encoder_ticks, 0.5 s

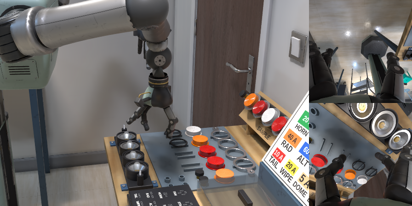R joints 109 27 -116 118 -67 7 42, 443 -111 90, 0 0 -100, -72 69 0, 70, tips 0 -45 145, 23 98 133, 0 43 147, -23 103 129. L joints 136 55 -133 121 -75 20 -121, 448 319 193, 0 0 -100, 0 -100 0, 126, tips 0 76 145, 23 -100 131, 0 -74 147, -23 -100 131. Torso joints 757. Base. Camera 305 -1280 646, 10 92 -37, 99 -11 1
3286,2356,726,3391,1286,2126,2528,70,0,-45,145,23,98,133,0,43,147,-23,103,129,3600,2677,538,3427,1192,2271,670,126,0,76,145,23,-100,131,0,-74,147,-23,-100,131,757,0,0,2048

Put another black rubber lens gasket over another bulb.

3229,2213,723,3146,1303,2167,2445,70,0,-44,145,23,103,129,0,43,147,-23,102,130,3600,2677,538,3429,1192,2270,672,126,0,76,145,23,-103,128,0,-74,147,-23,-103,128,758,0,0,2048
